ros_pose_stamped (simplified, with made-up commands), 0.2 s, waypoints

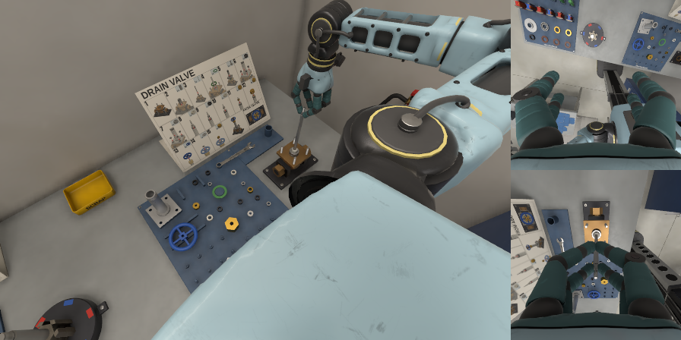R 280 -531 266, 0 1 -100, -98 21 0, 0, tips 19 -7 131, 19 6 131, -19 9 131, -19 -9 131. L 394 239 641, 0 0 -100, 0 -100 0, 100, tips 19 58 131, 19 -58 131, -19 -58 131, -19 58 131. Base. Head -52 58. Camera 95 -56 728, 33 -42 -85, -79 -61 0
right_pose: {position: {x: 0.2797, y: -0.5310, z: 0.2664}, orientation: {x: -0.628, y: 0.778, z: 0.001, w: 0.004}}
right_gripper: {position: 0.0000}
right_thumb: {thumb_x: 0.0186, thumb_y: -0.0069, thumb_z: 0.1309}
right_index: {index_x: 0.0186, index_y: 0.0062, index_z: 0.1308}
right_middle: {middle_x: -0.0186, middle_y: 0.0090, middle_z: 0.1306}
right_ring: {ring_x: -0.0186, ring_y: -0.0093, ring_z: 0.1307}
left_pose: {position: {x: 0.3940, y: 0.2392, z: 0.6408}, orientation: {x: -1.000, y: -0.001, z: 0.001, w: 0.001}}
left_gripper: {position: 0.1000}
left_thumb: {thumb_x: 0.0186, thumb_y: 0.0580, thumb_z: 0.1309}
left_index: {index_x: 0.0186, index_y: -0.0582, index_z: 0.1309}
left_middle: {middle_x: -0.0186, middle_y: -0.0582, middle_z: 0.1309}
left_ring: {ring_x: -0.0186, ring_y: 0.0580, ring_z: 0.1308}
base: {forward: 0.0000, left: 0.0000, turn_left: 0.000}
head: {pan: -0.910, tilt: 1.010}

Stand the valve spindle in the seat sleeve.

right_pose: {position: {x: 0.2796, y: -0.5305, z: 0.2605}, orientation: {x: -0.625, y: 0.781, z: -0.001, w: -0.002}}
right_thumb: {thumb_x: 0.0187, thumb_y: -0.0048, thumb_z: 0.1293}
right_index: {index_x: 0.0186, index_y: 0.0019, index_z: 0.1288}
right_middle: {middle_x: -0.0186, middle_y: -0.0021, middle_z: 0.1257}
right_ring: {ring_x: -0.0186, ring_y: 0.0019, ring_z: 0.1258}
left_pose: {position: {x: 0.3938, y: 0.2400, z: 0.6408}, orientation: {x: -1.000, y: 0.000, z: 0.001, w: 0.000}}
left_gripper: {position: 0.0996}
left_thumb: {thumb_x: 0.0186, thumb_y: 0.0582, thumb_z: 0.1308}
left_index: {index_x: 0.0186, index_y: -0.0578, index_z: 0.1308}
left_middle: {middle_x: -0.0186, middle_y: -0.0578, middle_z: 0.1308}
left_ring: {ring_x: -0.0186, ring_y: 0.0576, ring_z: 0.1307}
base: {forward: 0.0004, left: 0.0000, turn_left: 0.000}
head: {pan: -0.900, tilt: 1.006}
